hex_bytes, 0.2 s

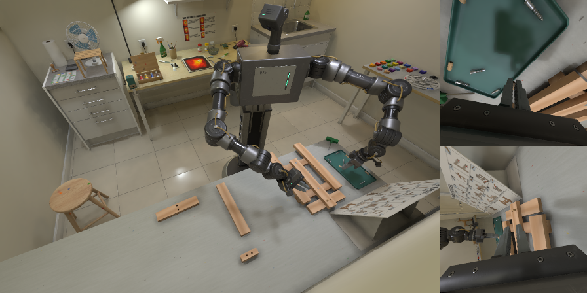R 386 829 506, 82 57 -7, -56 77 -30, 12. L 696 922 700, -26 95 17, -68 -6 -73, 6. Base. Camera 975, -1 73 69, 100 2 0

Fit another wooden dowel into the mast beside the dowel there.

800800800800800800E2182D9567D970E9A2A25FFF800800800
